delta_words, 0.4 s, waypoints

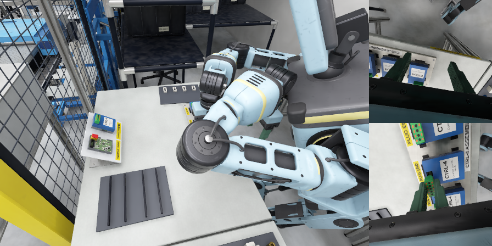R 101 542 525, 0 100 0, 98 0 22, 14. L 267 484 458, -1 100 0, 22 0 -98, 73. Base. Camera 624, 2 70 71, 100 -3 0

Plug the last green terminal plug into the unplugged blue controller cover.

R left 1 down 13 away 3 tipright 1 close 7 L right 0 B500500500
